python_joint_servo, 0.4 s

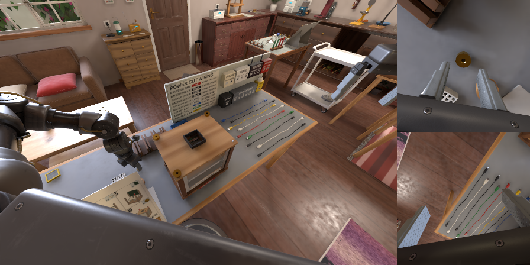R joints 142 33 -132 89 -85 42 131, 520 -361 1232, 0 0 -100, 0 100 0, 110. L joints 88 61 -124 121 -59 -18 -54, 361 398 814, 0 0 -100, -32 -95 0, 42. Torso joints 760. Base. Head 12 50. Camera 125 16 1451, 63 13 -77, 21 -98 0
right.servo_j([2.486, 0.574, -2.303, 1.547, -1.475, 0.731, 2.295])
right.gripper.move(0.110)
left.servo_j([1.529, 1.071, -2.158, 2.111, -1.026, -0.322, -0.939])
left.gripper.move(0.042)
torso.move(0.760)
base.move(0.000, 0.000, 0.000)
head.move(0.207, 0.874)

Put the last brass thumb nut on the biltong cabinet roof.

right.servo_j([2.487, 0.575, -2.303, 1.548, -1.475, 0.731, 2.296])
left.servo_j([1.441, 1.043, -2.160, 2.025, -0.946, -0.346, -1.024])
base.move(0.000, 0.000, -0.001)
